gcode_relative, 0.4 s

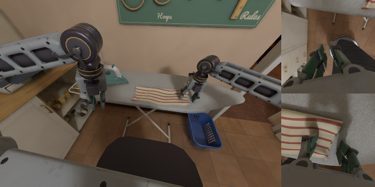R 556 -215 898, 0 6 -100, -7 -100 -6, 67. L 319 231 1043, -2 18 -98, 45 -88 -17, 20. Camera 103 14 1346, 69 12 -71, 17 -99 0

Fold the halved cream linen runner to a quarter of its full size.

T1 G91 G1 X1.2 Y13.8 Z-3.3 A-0.4 B0.0 C-0.3 S26.8
T2 G91 G1 X0.1 Y-0.5 Z0.1
